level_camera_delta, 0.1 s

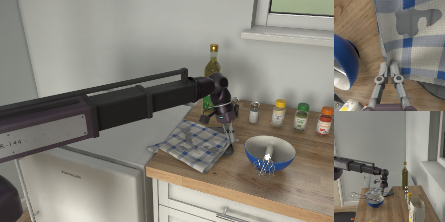R 216 558 883, 27 91 -31, -58 41 71, 3. Camera 655, 0 45 89, 100 1 0

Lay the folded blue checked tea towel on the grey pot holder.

R544506511505494508497
